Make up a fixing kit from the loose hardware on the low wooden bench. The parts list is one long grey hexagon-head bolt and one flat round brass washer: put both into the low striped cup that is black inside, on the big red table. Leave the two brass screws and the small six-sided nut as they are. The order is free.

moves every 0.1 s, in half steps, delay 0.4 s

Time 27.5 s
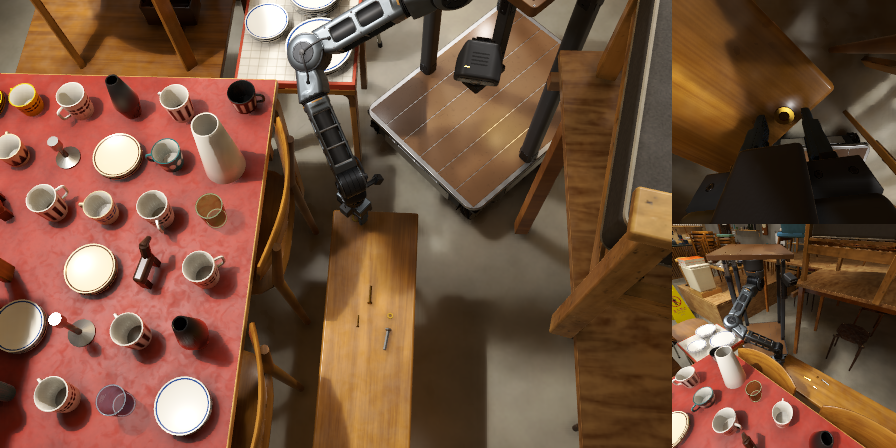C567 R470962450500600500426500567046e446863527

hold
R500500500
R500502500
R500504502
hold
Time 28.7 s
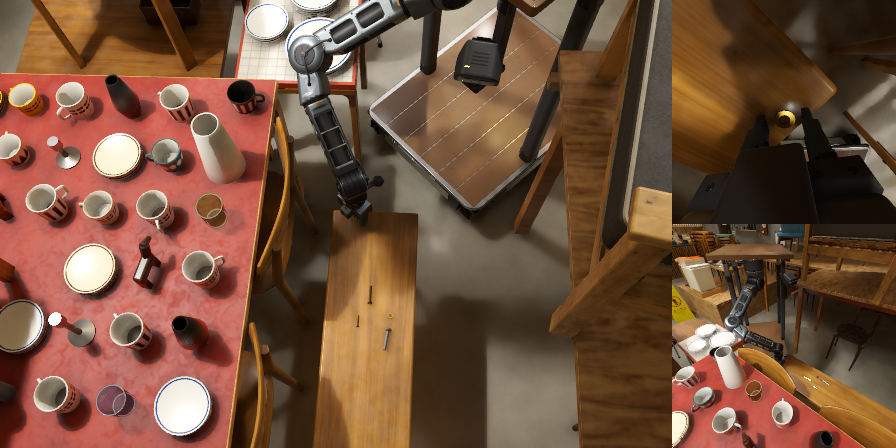C567 R470964450499600501426499568046e446863526

hold
hold
R502494500500500500500e502506504
R502480500
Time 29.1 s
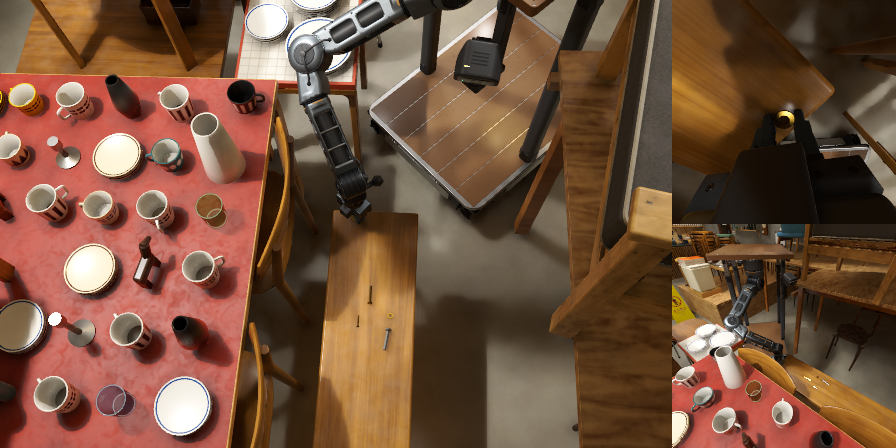C567 R470964450499600500426499568027e446863527

R500458500
R500436500
R500426502
R500426502
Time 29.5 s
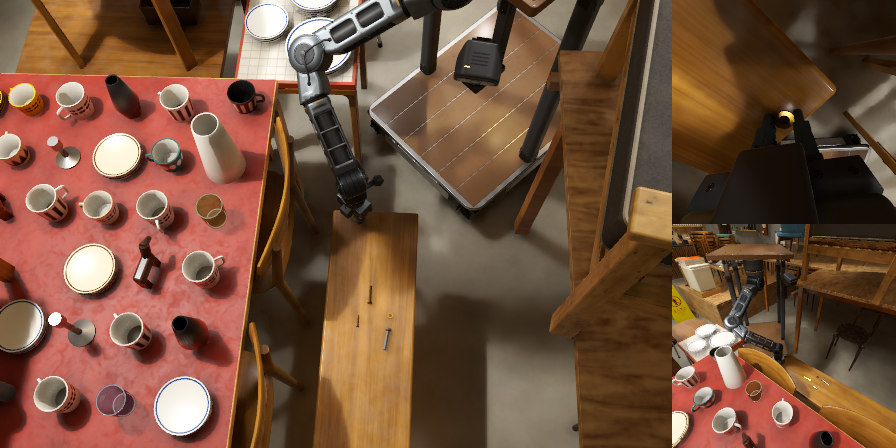C567 R470964450500600500426500567026e446864527

R500438500
R500456500e494484506
R500474502e498496506
R502488502e498496502
